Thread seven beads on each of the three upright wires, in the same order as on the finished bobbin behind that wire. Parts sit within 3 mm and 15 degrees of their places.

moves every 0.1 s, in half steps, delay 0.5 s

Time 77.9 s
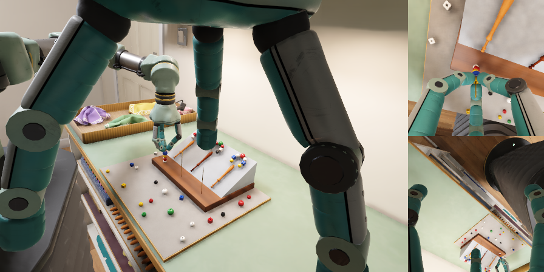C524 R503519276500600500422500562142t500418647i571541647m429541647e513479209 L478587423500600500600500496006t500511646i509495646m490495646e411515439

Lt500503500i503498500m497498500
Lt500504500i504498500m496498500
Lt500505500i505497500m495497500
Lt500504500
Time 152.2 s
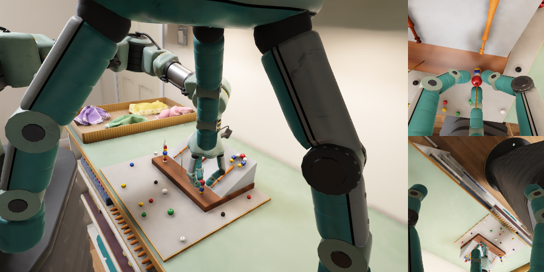C524 R503519276500600500422500562142t500418647i571541647m429541647e513479209 L509590384497600502598503479021t500518646i516491646m483491647e456515424

L498484498
L496472499
L494458499
L494442499
L494428497
L492418487500498500500
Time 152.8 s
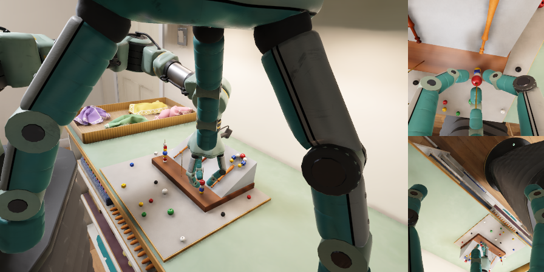C524 R503519276500600500422500562142t500418647i571541647m429541647e513479209 L509590384497600502598503479024t500520646i517490647m483490647e456515424

L490418471i499501500m501500500
L485440443498496500500t500497499i495503498m505503498
L478468418498496498500t500498500i499501500m501501500
L471490401t500497499i496503498m504502498
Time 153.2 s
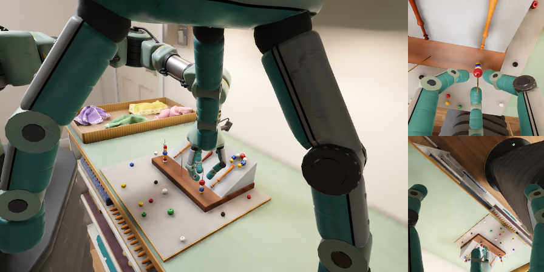C524 R503519276500600500422500562142t500418647i571541647m429541647e513479209 L508582384497600502598503479024t500520646i517490647m483490647e455510425

L468500393500496498500t500500501i501499501m499499501
L468504389500494500500
L470510389i502499501
L471530399498494498500
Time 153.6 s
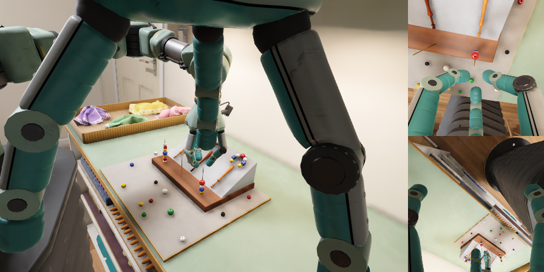C524 R503519276500600500422500562142t500418647i571541647m429541647e513479209 L507572377498600501598503481019t500518646i514492646m486492646e457505423

L475554414
L480580440498496498500
L488594465498496498500
L494594483
